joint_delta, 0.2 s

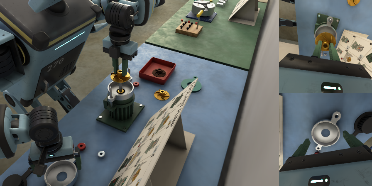R joints 115 78 -89 125 -93 88 96, 400 -369 49, 0 0 -100, -75 -66 0, 110. L joints 141 10 -88 98 113 -92 -1, 415 -24 219, -1 -1 -100, 100 2 -1, 25. Torso joints 367. Base. Camera 793 -614 707, -34 68 -65, 88 47 3

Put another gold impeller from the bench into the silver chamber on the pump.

R471499488497472470500500 L486501492514485512508475 B500500500
